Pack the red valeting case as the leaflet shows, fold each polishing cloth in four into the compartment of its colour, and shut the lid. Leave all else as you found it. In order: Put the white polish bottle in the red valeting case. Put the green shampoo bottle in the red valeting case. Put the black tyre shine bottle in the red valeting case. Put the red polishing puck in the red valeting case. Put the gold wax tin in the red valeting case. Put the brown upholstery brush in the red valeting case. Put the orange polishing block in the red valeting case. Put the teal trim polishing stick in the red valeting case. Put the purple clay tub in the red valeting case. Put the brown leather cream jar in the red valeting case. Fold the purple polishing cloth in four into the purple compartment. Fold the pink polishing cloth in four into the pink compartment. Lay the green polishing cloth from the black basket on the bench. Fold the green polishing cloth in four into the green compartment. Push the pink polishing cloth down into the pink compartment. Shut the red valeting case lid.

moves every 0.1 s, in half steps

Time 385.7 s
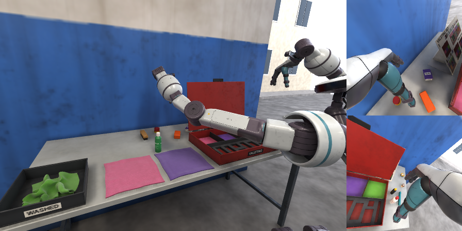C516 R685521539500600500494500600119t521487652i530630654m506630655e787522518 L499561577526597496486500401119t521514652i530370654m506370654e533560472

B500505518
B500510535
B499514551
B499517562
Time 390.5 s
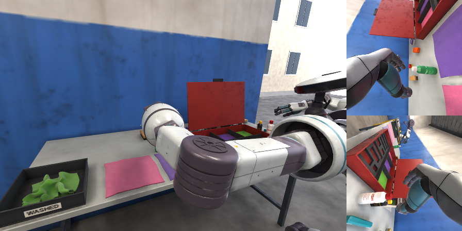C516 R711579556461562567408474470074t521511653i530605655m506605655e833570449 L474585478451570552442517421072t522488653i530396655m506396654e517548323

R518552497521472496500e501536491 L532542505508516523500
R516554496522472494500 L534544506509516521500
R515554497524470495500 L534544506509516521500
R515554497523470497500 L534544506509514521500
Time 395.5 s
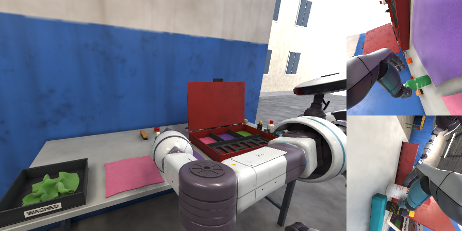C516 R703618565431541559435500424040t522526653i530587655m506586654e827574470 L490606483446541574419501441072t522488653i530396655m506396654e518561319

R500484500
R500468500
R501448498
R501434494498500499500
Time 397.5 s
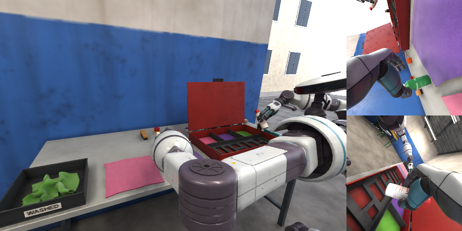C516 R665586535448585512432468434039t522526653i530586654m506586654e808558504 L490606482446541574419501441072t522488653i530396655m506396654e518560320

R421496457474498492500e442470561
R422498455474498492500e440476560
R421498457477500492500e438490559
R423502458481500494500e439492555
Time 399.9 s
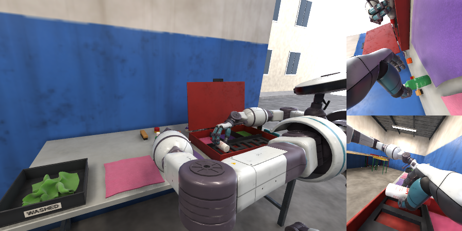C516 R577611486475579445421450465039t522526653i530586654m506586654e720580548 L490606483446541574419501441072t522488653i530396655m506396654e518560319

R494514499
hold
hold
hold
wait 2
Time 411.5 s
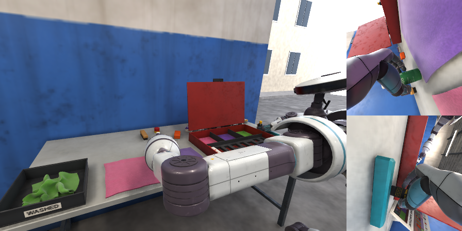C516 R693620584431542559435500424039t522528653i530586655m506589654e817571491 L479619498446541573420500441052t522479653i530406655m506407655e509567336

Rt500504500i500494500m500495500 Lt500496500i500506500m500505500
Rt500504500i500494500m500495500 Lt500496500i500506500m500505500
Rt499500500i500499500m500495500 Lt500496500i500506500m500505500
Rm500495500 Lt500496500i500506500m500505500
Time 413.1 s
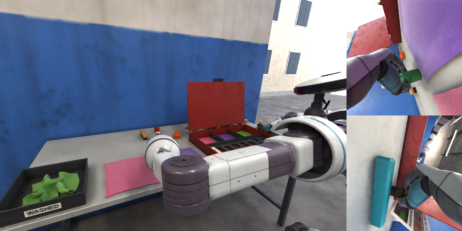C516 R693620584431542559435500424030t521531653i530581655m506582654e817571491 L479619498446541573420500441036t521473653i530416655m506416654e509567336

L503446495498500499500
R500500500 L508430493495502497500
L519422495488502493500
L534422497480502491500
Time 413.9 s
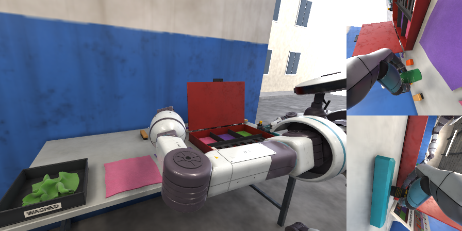C516 R693620584431542559435500424030t521531653i530581655m506581654e817571491 L491595495452560564419496442036t521473653i530416655m506416654e508564337

L561486494470502485500
L565488496470502485500
L569490496470502485500
L574490496470502485500
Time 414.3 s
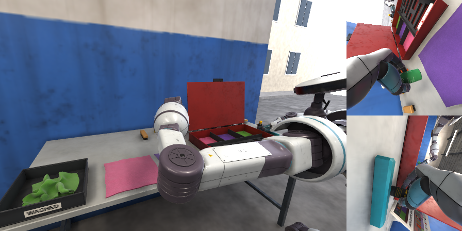C516 R693620584431542559435500424030t521531653i530581655m506581654e817571491 L507592492460579547417492444036t521473653i530416655m506416654e505565345

L576490495470502485500
L578492496470502485500e480504562
L578494496470502485500e483502566
L578492496470502485500e484502569
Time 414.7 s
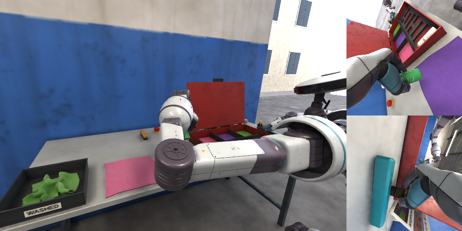C516 R693620584431542559435500424030t521531653i530581655m506581654e817570491 L523591490469591529416489447036t521473653i530416655m506416654e501567358

L580496497468502484500e485504574
L580496497468502484500
L579498499468502484500
L578498501470502485500
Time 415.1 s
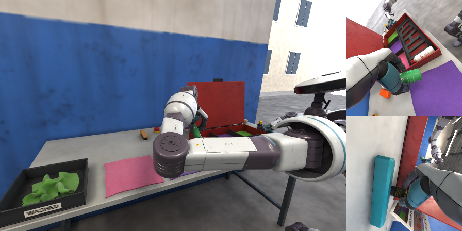C516 R693620584431542559435500424030t521531653i530581655m506581654e817570491 L539590489480598508414486450036t521473653i530416655m506416654e499568373

L582502501472502484500
L590506501472502484500e498500572
L592512500473502487500e499500571
L591514502475502488500t502486497e501504567
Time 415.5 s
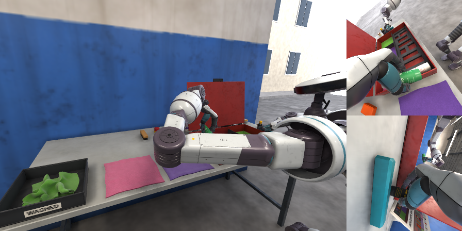C516 R693620584431542559435500424030t521531653i530581655m506581654e817571491 L558592488489599488413485454036t521473653i530416655m506416654e498568388

L589522502476502486500e503510564
L586528503476502486500
L580538505475502488500
L576544509473500487500
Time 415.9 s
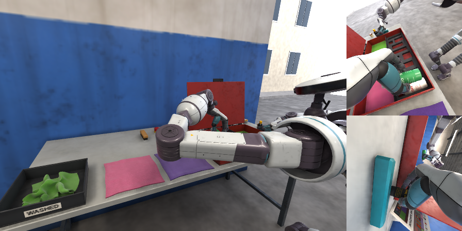C516 R693620584431542559435500424030t521531653i529581655m506581654e817571491 L576598488497596470411485458036t521473653i530416655m506416654e499571402

L558554512477500487500
L540562514484500491500
L524560511491500495500e505524519
L515554506e503518506
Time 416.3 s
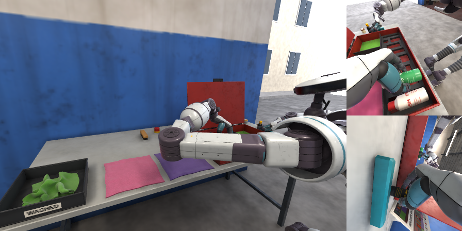C516 R693620584431542559435500424030t521531653i529581655m506581654e817571491 L586610490503591458410485460036t521473653i530416655m506416654e501578412

L508542502499500497500e503514499
L504532500
L502518501
hold
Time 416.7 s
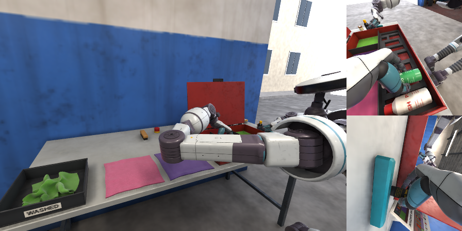C516 R693620584431542559435500424030t521531653i529581655m506581654e817570491 L588617490504590457409486460036t521473653i530416655m506416654e502580412

hold
hold
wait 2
L499502502501498498500
L501506503
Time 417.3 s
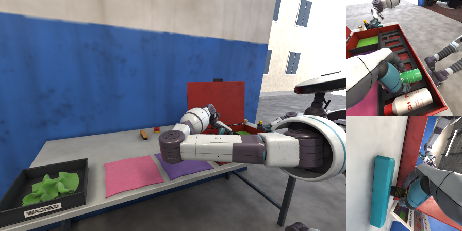C516 R693620584431542559435500424030t521531653i529581655m506581654e817570491 L588617490505591458409486460036t521473653i530416655m506416654e502580411

L502508501500498496500
L502510501501496494500
L499510502501496494500
L497512501
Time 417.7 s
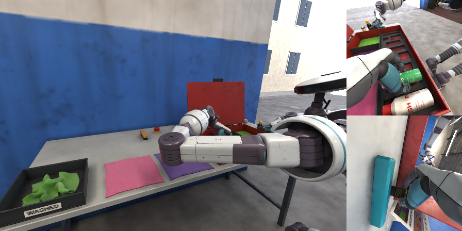C516 R693620584431542559435500424030t521531653i530581655m506581654e817570491 L588619491509591459410490458036t521473653i530416655m506416654e501582409

L500512500
L500510500t503486497i499511497
L500508500
L500508500
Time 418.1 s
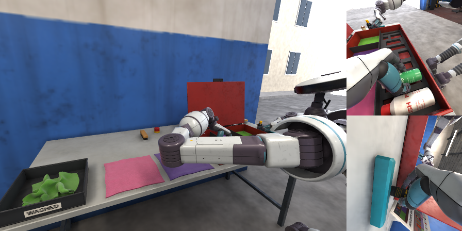C516 R693620584431542559435500424030t521531653i529581655m506581654e817570491 L588621491510591459410490458036t522473653i530416655m506416654e501583409

L500506500
L500500500
hold
hold
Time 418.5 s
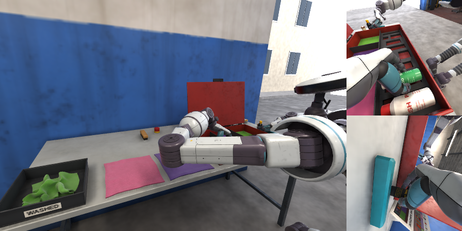C516 R693620584431542559435500424030t521531653i529581655m506581654e817570491 L588622491510591459410490458036t522474653i529417655m506417654e501583409

hold
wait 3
L501498498t501485497
hold
L501498498
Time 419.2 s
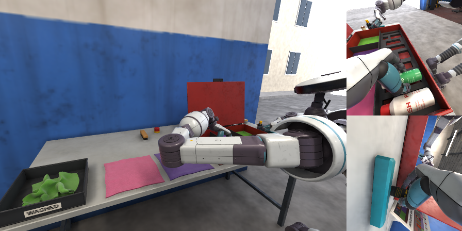C516 R693620584431542559435500424030t521531653i529581655m506581654e817570491 L588622490510591459410490458036t522474653i529417655m506417654e501583409

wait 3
Lt500492499i500505499m500502500
Lt501500500i500501500m500501500
Lt500501500i500499500m500499500
hold
Lt500500499i500499500m500498500
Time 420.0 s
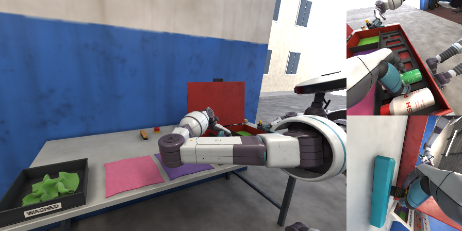C516 R693620584431542559435500424030t521531653i529581655m506581654e817570491 L588622490510591459410490458039t522475653i529416655m506416654e501583409

Lt500501500i500498500m500498500
Lt500504500i500495500m500495500
Lt500503500m500495500
Lt500501500m500495500
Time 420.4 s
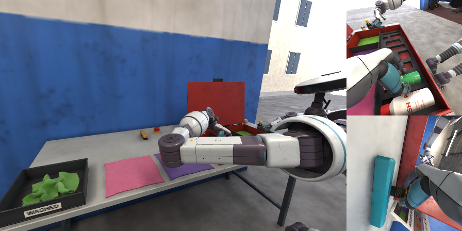C516 R693620584431542559435500424030t521531653i529581655m506581654e817570491 L588621490510591459410490458045t522478653i529412655m506412654e501583409

Lt500499500m500496500
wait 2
Lm500499500
hold
Rt503515497i500489497m500496498 Lm500500501
hold
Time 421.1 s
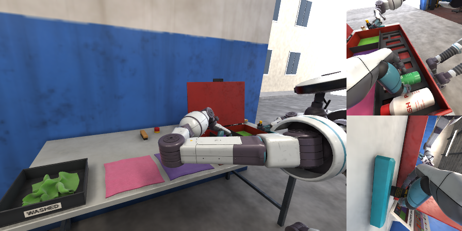C516 R693620584431542559435500424030t521531653i530581655m506581654e817570491 L588621490510591459410490458046t522477653i529411655m506410654e501583409

Lm500501501
hold
hold
R500486500 L498486499
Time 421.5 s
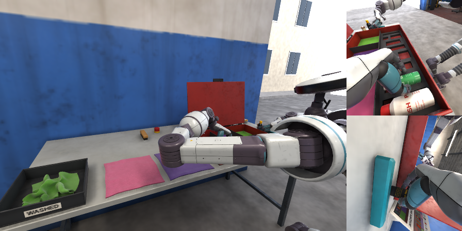C516 R693620584431542559435500424030t522531653i530581655m505581654e817570491 L588621490510591459410490458046t522477653i529411655m506411655e501583409

R499466497 L498466499
R500444496498500499500 L497442498500498500500i500498500m500498500
R503428490495500497500 L490426497501494503500t500499500
R499418481486502492500 L468420495502486504500e492458474
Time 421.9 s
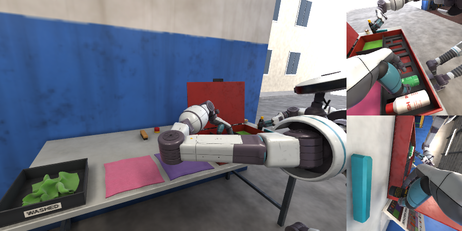C516 R693608583432545558434499425030t522531653i530581655m506581654e818569489 L586608490510591460411490455047t522477653i529409655m506409655e501580408

R494414471478504485500 L447422495502482504500
R487426463473504482500 L429430496502480504500
R481446457471504483500 L418440499501480505500
R472468456471504483500 L410452504501478505500
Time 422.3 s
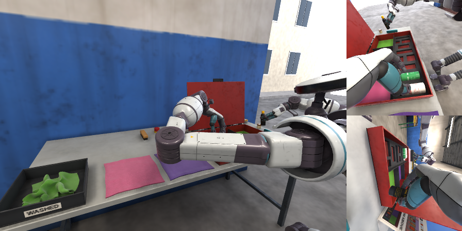C516 R691595574441564550431492428030t522531653i530581655m505581654e818567490 L571594490513592463420488442047t522476653i529409655m506409655e499572399

R468480456473504482500 L408464507503476506500e496476451
R459484451473504482500 L405476512504472509500
R451484444471504483500 L405482517504468509500
R442488441471504483500 L407488521504466509500
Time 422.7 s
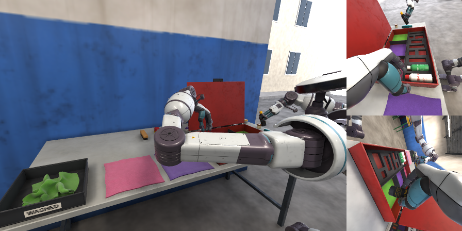C516 R682592563452580537428487432030t522531653i530581655m505581654e814566496 L551589493516594469435486425047t522476653i529409655m506409655e498568389

R438490444472504484500 L405488524505466512500
R433492441472504484500t501516497e460494553 L403490528505466512500
R431492440471504483500e455490555 L401490531506466510500e499488486
R429492439472504484500e448490558 L403492537506466510500e500486493
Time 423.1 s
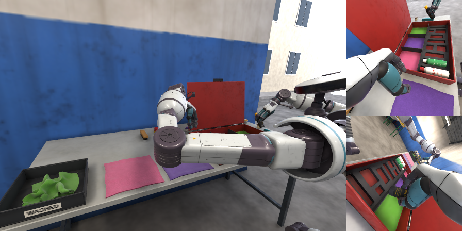C516 R670591551462590523424484437030t522531653i530581655m505581654e805565508 L533587498516595474454484413047t522476653i529409655m506409655e498567385

R428494440472504484500e447490557 L407492541506466510500e501488503
R428496440472504484500e441490558 L415496548505466512500e500496512
R427496442472504484500 L421498554506466513500e500494521
R428500445473504482500 L428500560506466513500e500496528
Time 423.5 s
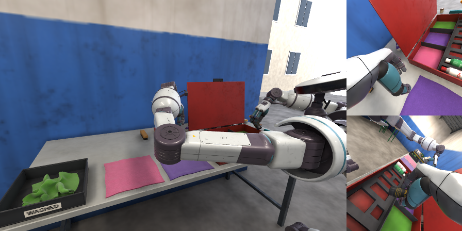C516 R653591536476597503419481444030t522531654i530581655m505581654e793563520 L512586509515597482481485403047t522476653i529409655m506409655e498565387

R427498447474504485500 L434498566507466511500e501494535
R426500444477504487500 L439502574506466510500e502494545
R427506442479504488500 L441506579506466510500e504496553
R427508442481504489500 L444506585506468513500e506496559
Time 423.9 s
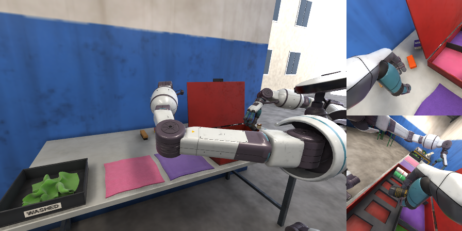C516 R638591523487598487416482449030t522531654i530581655m505581654e777560531 L499586525513599489506488401047t522476653i529409655m506409655e498564396

R429512443483502490500 L446510586506470513500e508496562
R430518446482502492500 L448516586506470510500e510498568
R428516449483504493500 L449512588506470510500e513494565
R429526448483504490500 L450518587505470512500
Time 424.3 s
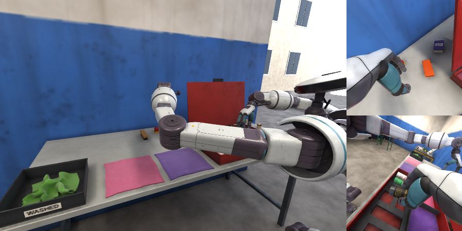C516 R623595511494597475413482454030t522531654i530581655m505581654e761559539 L487589543509599493529491405047t522476653i529409655m506409655e501563410

R428526449481504489500 L453518590506470513500
R426532453478504490500 L456524592507470511500
R428540461478504490500e419520525 L459528592506472510500e528498580
R441552471483504490500e432522518 L463536589504478509500e531500582
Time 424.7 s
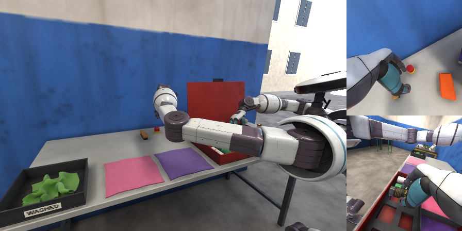C516 R608602501502592460411484458030t522531654i530581655m505581654e743562546 L477593562504600498548496412047t522476653i529409655m506409655e506563427

R455560481488502493500t500516496m500497499e450530511 L465544586502486508500e536506583
R472560489492502498500e469534505 L470552577503490506500e536514578
R482552495e485528503 L475552568503492506500e536516569
R491542495e493522500 L483552555e532518557
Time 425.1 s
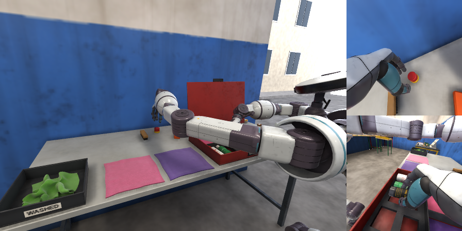C516 R603614499504590456410484460030t521531653i530581655m505582654e735568547 L470604577502600499554498416047t522476653i529409655m506409655e513565444

R495530497500500500500e496514500 L486544545502496504500
L490534533502496504500
R500504500 L495524525
L499516513
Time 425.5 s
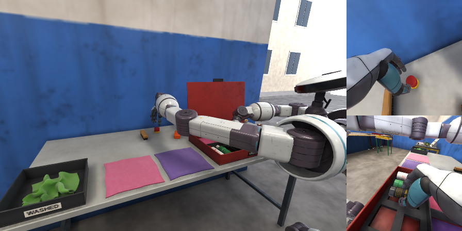C516 R602617498504590456410484460030t521531653i530581655m505582654e734570547 L468610583501600499556499417047t522476653i529409655m506409655e519567453

hold
hold
Rt503515496 L500500500
hold
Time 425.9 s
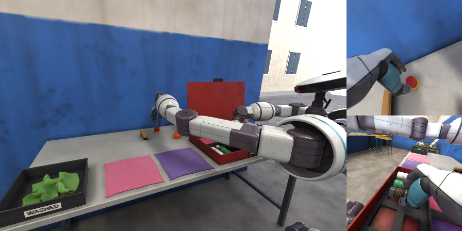C516 R602617498504590456410484460030t521531653i530581655m505582654e734570547 L468610583500600500556500417047t522476653i529409655m506409655e519567454

hold
hold
R498500499498502499500 L500504500t500503501i501496500m500496500
R499502497 L500508500t500507501i501493500m500493500
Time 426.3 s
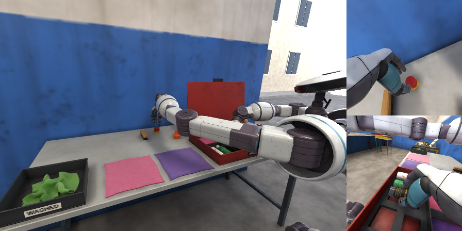C516 R602617498504589455409484461030t521531653i530581655m505582654e734570547 L468611583500600500556500417050t522477653i530407655m506407655e519567454

R499504497 L503512499t500509500i500491500m500491500
R499504497498502499500 L503514499
R499504497 L501518498
R499504497498502499500 L501520498
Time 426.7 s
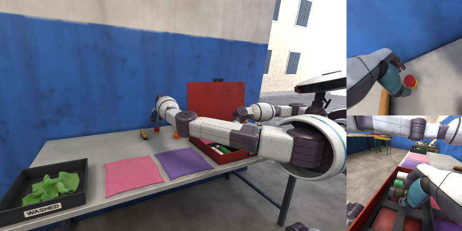C516 R602618497504589454409485462030t521531653i530581655m505582654e734571547 L468614583500600500556500417065t522485653i529399655m506399655e519569453

R499506497497502501500 L502522501
R501506498497502501500 L502522501
R501508498498502499500 L500522500
R500508500498502499500 L498522499
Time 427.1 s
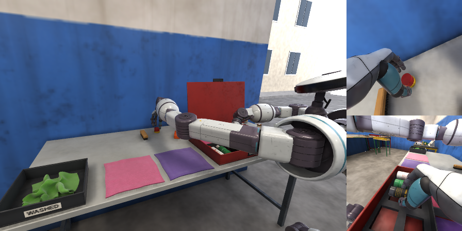C516 R602620497504588453408484463030t521531653i530581655m505582654e735572547 L469619583500600500556500417066t522485653i529399655m506399655e519571453

R500508500 L500522500
R500508500 L502522501
R500508500 L502520501
R500508500 L500518500
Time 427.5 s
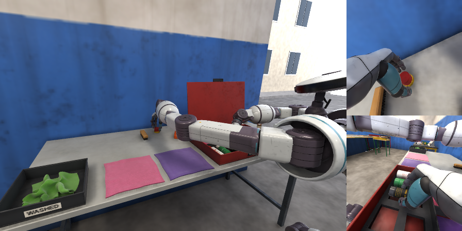C516 R602622497503588452408484464030t521531653i530581655m505582654e735574547 L469623583500600500556500417066t522485653i529399655m506399655e519573453

R500506500 L500512500
L500508500
hold
R500500500
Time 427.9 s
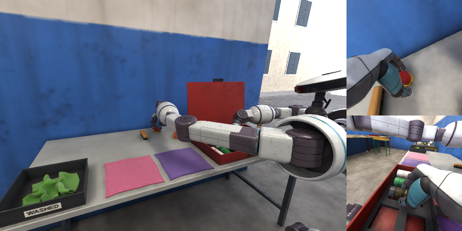C516 R602622497503588452408484464030t521531653i530581655m505582654e735574547 L469625583500600500556500417066t522485653i529399655m506399655e519574453

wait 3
Rt501508499i500494499m500498500 Lt500495500i500503500m500504500
Rt499500500i500499500m500499500 Lt500494500i500505500m500505500
Rt500499500i500501500m500501500 Lt500494500m500505500
Lt500496500i500505500m500505500
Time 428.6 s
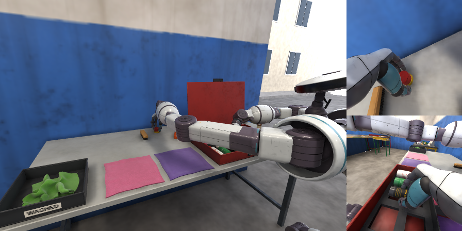C516 R602622497504588453408484464032t521530653i530582655m505582654e735574547 L469625583500600500556500417056t522480653i529403655m506403655e519574453

Rt500499500i500501500m500501500 Lt500497500i500505500m500505500
Rt500499500i500501500m500502500 Lt500497500i500506500m500505500
Rt500495500i500505500m500506500 Lt499497500i500506500m500505500
Rt500494500i500507499m500506500 Lt499496500i500506500m500505500
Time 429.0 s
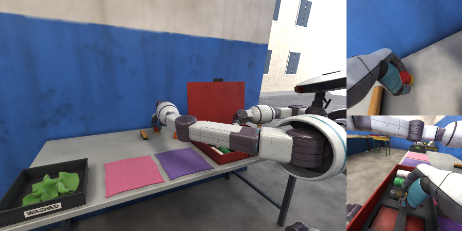C516 R602622497504588453408484464035t521529653i530584655m505585654e735574547 L469625583500600500556500417047t522477653i529410655m506409655e519574453

Rt500494500 Li500506500m500505500
Rt500495500i500502499 Lt500496500i500506500m500505500
Rm501501500 Lt500501500i500501500m500505500
Lm500506500
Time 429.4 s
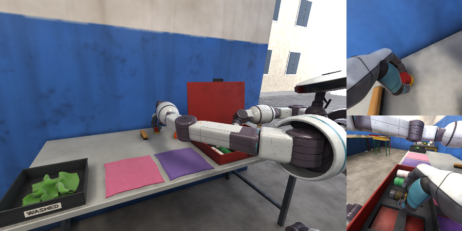C516 R602622497504588453408484464045t522524653i530589654m505589654e735574547 L469625583500600500556500417041t521476653i529414655m506415655e519574453

Lt501495499i500504499m500501499
Rt499499501 Lt501489499i500507499m500501499
R500502500m500501501 Lt501490499i500506499m500500499
hold
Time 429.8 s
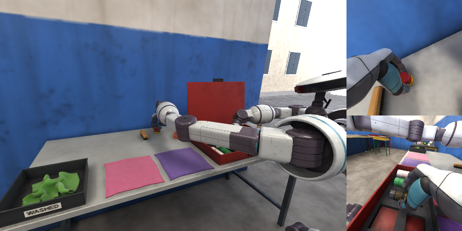C516 R602622497504588453408484464045t522524654i530589654m506590655e735574547 L469625583500600500556500417039t521475653i530415655m506415655e519574453

Rt499500500 Lt501491499i500507499m500502499
R500494500 L500492500
R500478500t498500500m500499500 L501478498i500507498
R503456502500502500500t499501500e506472501 L502456497
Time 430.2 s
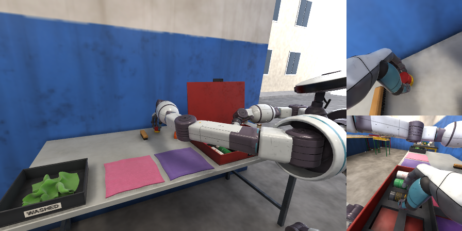C516 R602619497504588452408484464045t521524654i530589654m506590655e735573547 L469622583500600500556500417039t521475653i530416655m506415654e519574452

R510434503500504500500t500502500e513456501 L504436493t501490498e490468490
R523426513503506499500t501503500e531454495 L513428477m500502499e479464472
R541428528504510498500e553456489 L522426457t501489498i500507498
R556436544504514498500e568460482 L531434442t501488498i500509498m500503499
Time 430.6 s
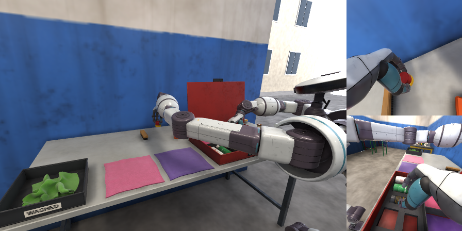C516 R608604502502589454406486469042t521527654i530589654m506589655e741564546 L472607577499600500556500417039t521474653i530415655m506415654e514567446

R565450551505512496500e579472479 L537448431
R568458558505510496500e577478475 L544456428
R571466561502510497500e576484472 L546466425
R572470564502512497500e575486469 L549472422499508497500
